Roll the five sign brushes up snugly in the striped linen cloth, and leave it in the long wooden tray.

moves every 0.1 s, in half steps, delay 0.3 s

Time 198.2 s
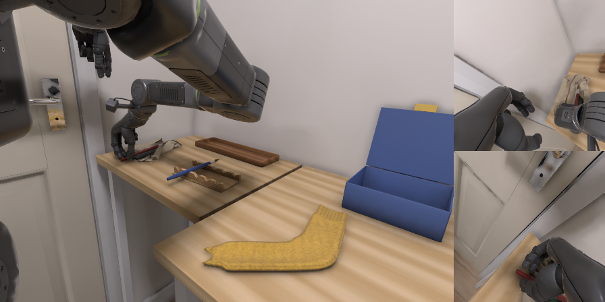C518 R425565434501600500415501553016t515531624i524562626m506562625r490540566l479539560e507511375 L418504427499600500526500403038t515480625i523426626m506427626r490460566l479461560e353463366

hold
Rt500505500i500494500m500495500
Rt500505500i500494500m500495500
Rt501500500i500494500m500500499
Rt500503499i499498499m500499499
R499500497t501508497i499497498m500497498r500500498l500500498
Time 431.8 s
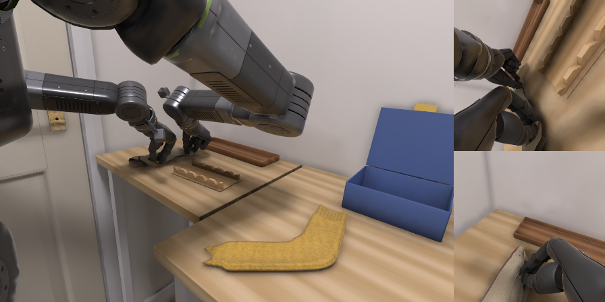C518 R471564451468590530568500573000t514540625i524549625m506551626r490543556l478542551e523514360 L451564427468590530432500427000t515464626i524449626m507450627r490458558l478459553e380506360

R506496499t501482499i499522499m500519499r500499504 L497496489t500516499i500481499m499481499
R508496498t501480499i499525497m500519500l500500502 L497496489t500517499i500485499m499481499r500500502
R508494498t500488500m500511501r500500502 L497494489t500511500i500490500m500489500
R508492498t500496500i500506500 L500492488t500504500i500496500
R508484498498500496500i500498501r500500502l501500502 L500486488498500496500
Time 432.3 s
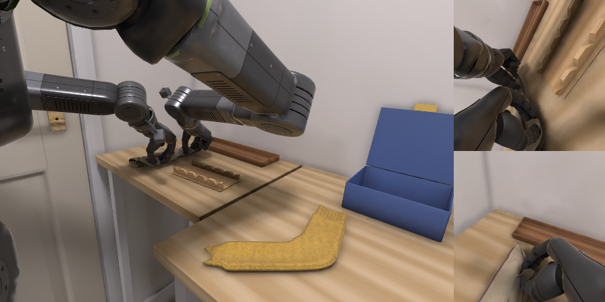C518 R472564451468590530568500573023t515528624i524565625m507566625r490541562l478539556e524513360 L451564425468590530432500427024t515473624i524434625m506434625r490459565l478461559e379507360

R509476496494500494500r500500502 L497476489494500494500
R509466496492500490500 L497466489492500490500
R508458495490498489500t500496500i500502500m500503499r500499501 L496458488489498488500
R505456496490490486500t500491500i500509500m500509499r500499501 L491454485488494485500
R498462499491480485500t500486501i500514501m500514500 L480452480487488483500
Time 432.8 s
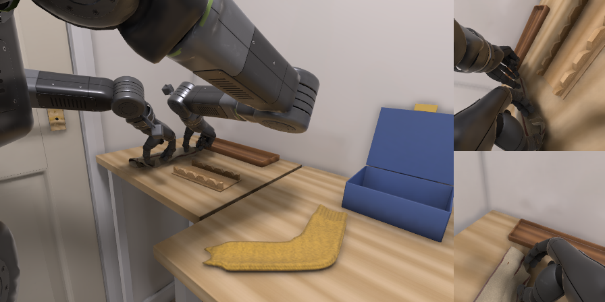C518 R475561451470591528568500573039t515520624i523574625m507574626r490541565l479539559e525512360 L451561423470591528432500427038t515480624i524427625m506426625r490460566l478461559e377506361

R489470503492462483500t500488500i500511500 L461452475486476477500e446486511
R478476505492446483500t500493500 L444452472485466474500e429474515
R471480508492436483500 L433454467484460473500e422462515
R464484508493430484500 L428456464484456473500e424468509
R463488503496428483500 L436458467486456477500e437472503
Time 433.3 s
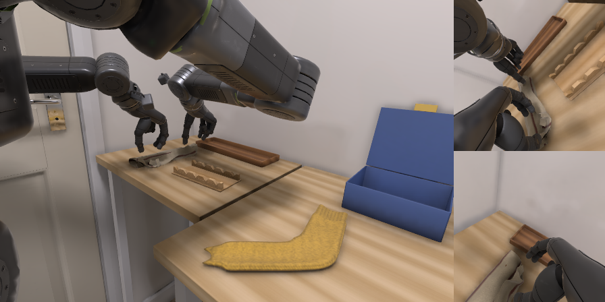C518 R475553450478596516554498584066t515507625i523587625m507587625r490540566l479539559e525507363 L447551418482597516441502419038t515480624i524427625m506426625r490460566l478461559e368504363

R462492497498426485500 L444460469488454481500e451472502
R460498489501428487500 L459464474493454489500e476474504
R459502483503428488500 L471468479496452495500
R457508478505426489500 L478468482497452498500e515478507
R456508477505426489500 L481468481498452499500e520464510
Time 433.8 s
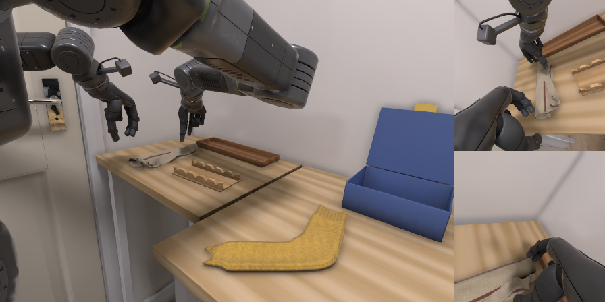C518 R467551451487599501498499600068t515505624i523588625m507588625r490540566l479539559e525502365 L433541411499600502474502403038t515480624i524427625m506426625r490460566l478461559e350497365

R456506477505430489500 L482470484500454500500e522462509
R458506476505436489500 L484474485499458502500e524464508
R470504481504450493500 L486480489499468502500e522466507
R480504487503464495500 L488484493499478502500e516472505
R488500493 L494490494500488500500e508484503
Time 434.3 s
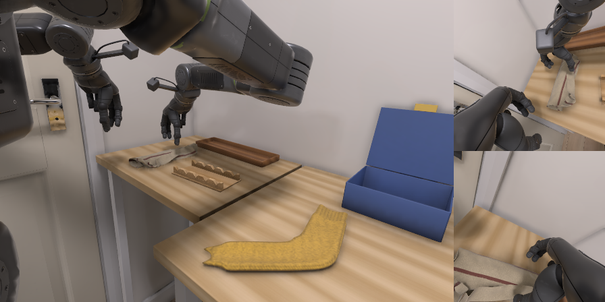C518 R457553446497600499442499581068t515505624i523588625m507588625r490540566l479539559e523502367 L428534407501600501513501401038t515480624i524427625m506426625r490460566l478461559e352490366

R495498497501494498500
hold
R499498497
hold
R496502495507500507500
R491514492518500521500
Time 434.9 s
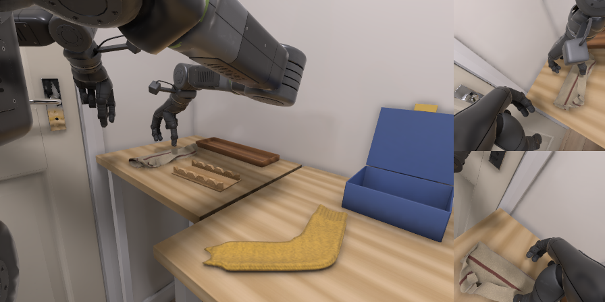C518 R453554444500600500426500567068t515505624i523588625m507588625r490540566l479539559e521502369 L426531406500600500527500404038t515480624i524427625m506426625r490460566l478461559e354485367

R488522490526500530500
R484526488531500534500
R488520490525500528500 L499498497
R493510493514500516500
hold
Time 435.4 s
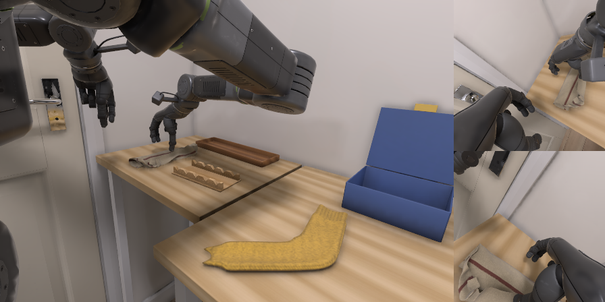C518 R451557444486598512427482566068t515505624i523588625m507588625r490540566l479539559e525505364 L426531406500600500526500404038t515480624i524427625m506426625r490460566l478461559e354485367

hold
hold
hold
hold
R499500497
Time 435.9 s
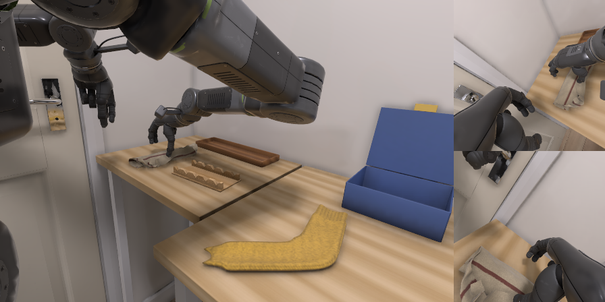C518 R450559443477595521430469564068t515505624i523588625m507588625r490540566l479539559e527508360 L426532406500600500526500404038t515480624i524427625m506426625r490460566l478461559e354485367

R498504499
R497506498
R497506498
R499506497
R499506497
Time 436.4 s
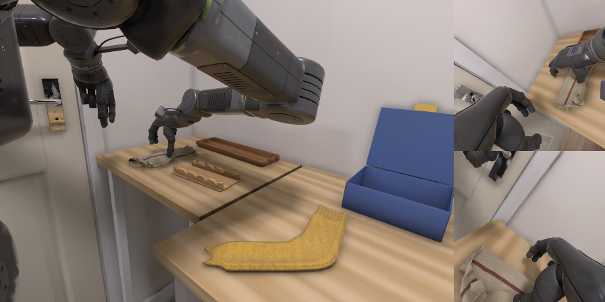C518 R450560443477595521429469564068t515505624i523588625m507588625r490540566l479539559e527508360 L426532406500600500526500404038t515480624i524427625m506426625r490460566l478461559e354485367

R499494497
hold
hold
hold
hold
